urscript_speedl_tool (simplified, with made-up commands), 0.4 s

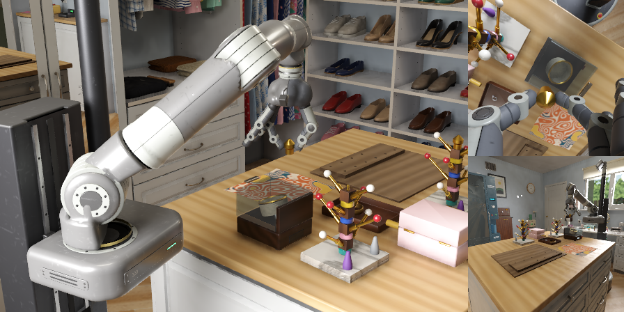R 136 544 1603, 0 100 1, -95 0 31, 25, tips 0 -25 176, 30 108 170, 0 23 178, -30 101 174. Base. Camera 823, -1 34 94, 100 2 0

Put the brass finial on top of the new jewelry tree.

speedl(in_tool([0.112, -0.209, -0.009, 0.00, 0.00, -0.46]), a=5)
rq_move(239)
set_thumb([0.000, 0.000, 0.000])
set_index([0.000, 0.000, 0.000])
set_middle([0.000, 0.000, 0.000])
set_ring([0.000, 0.000, 0.000])
set_base([0.000, 0.000, 0.002])
